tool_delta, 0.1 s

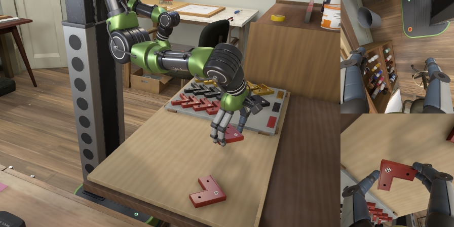R 186 452 718, 0 100 -1, -75 -1 -66, 73, tips 0 -47 145, 12 41 147, -12 46 147. L -5 503 1380, 19 96 -19, -76 27 59, 126, tips 0 75 145, 12 -74 147, -12 -74 147. Base. Camera 1420, 2 48 88, 100 -3 0

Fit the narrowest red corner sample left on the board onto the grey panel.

R464446500500500500485t500507500i500499500m500491500 L500500500500500500500 B500500500
